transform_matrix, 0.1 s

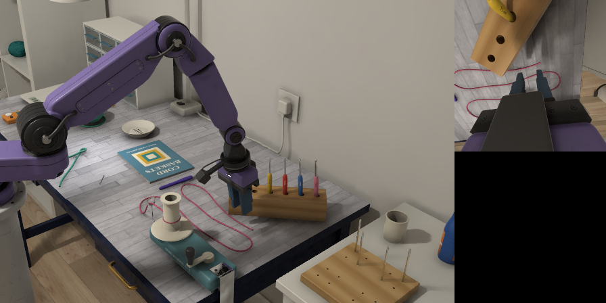R 536 -162 68, 18 0 -98, 0 -100 0, 27. Camera -197 -964 813, 57 67 -48, 77 -64 2
matrix: 0.985 0.002 0.175 0.536 0.001 -1.000 0.004 -0.162 0.175 -0.003 -0.985 0.068; gripper: 0.027

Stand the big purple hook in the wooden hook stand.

matrix: 0.984 0.002 0.177 0.548 0.002 -1.000 0.002 -0.160 0.177 -0.001 -0.984 0.051
